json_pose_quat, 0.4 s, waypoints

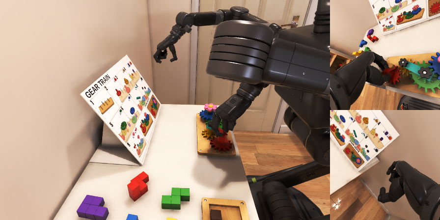R 558 -340 943, 0 1 -100, 94 33 0, 29, tips 16 17 107, 16 77 108, 6 44 74, -10 40 66, -21 39 60. L 326 78 827, 1 -3 -100, -87 -49 1, 15, tips 15 -32 124, 23 -61 125, 6 -63 125, -10 -43 56, -22 -42 51. Base. Camera 460 637 1235, 10 -86 -50, -99 -9 -4
{"right": {"position": [0.558, -0.340, 0.943], "rotation": [0.001, -0.580, -0.815, -0.003], "gripper": 0.029, "thumb": [0.016, 0.017, 0.107], "index": [0.016, 0.077, 0.108], "middle": [0.006, 0.044, 0.074], "ring": [-0.010, 0.040, 0.066], "little": [-0.021, 0.039, 0.060]}, "left": {"position": [0.326, 0.078, 0.827], "rotation": [0.010, 0.864, -0.503, 0.010], "gripper": 0.015, "thumb": [0.015, -0.032, 0.124], "index": [0.023, -0.061, 0.125], "middle": [0.006, -0.063, 0.125], "ring": [-0.010, -0.043, 0.056], "little": [-0.022, -0.042, 0.051]}, "base": [0.000, 0.000, 0.000]}

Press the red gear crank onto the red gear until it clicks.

{"right": {"position": [0.557, -0.340, 0.943], "thumb": [0.016, 0.017, 0.106], "index": [0.015, 0.079, 0.108], "ring": [-0.010, 0.040, 0.065], "little": [-0.021, 0.039, 0.059]}, "left": {"position": [0.326, 0.078, 0.825], "rotation": [0.006, 0.865, -0.503, 0.006], "gripper": 0.028, "thumb": [0.015, -0.024, 0.124], "index": [0.023, -0.070, 0.125], "middle": [0.006, -0.071, 0.125], "ring": [-0.010, -0.042, 0.057], "little": [-0.021, -0.042, 0.051]}}
